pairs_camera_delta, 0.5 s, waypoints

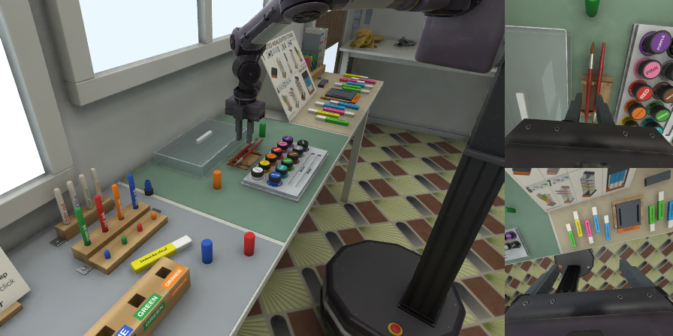R 390 -518 1204, -4 85 52, 55 -42 72, 110. L -25 -94 1047, -4 85 52, 89 27 -37, 24. Base. Camera 529, 4 -85 -52

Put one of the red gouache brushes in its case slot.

R: position x=+0 y=+0 z=+0 rotation rx=-0.4 ry=+0.4 rz=+0.1 | L: position x=+1 y=+30 z=+21 rotation rx=+0.1 ry=+0.1 rz=-0.3 | base forward=+0 left=+1 turn_left=+0.0
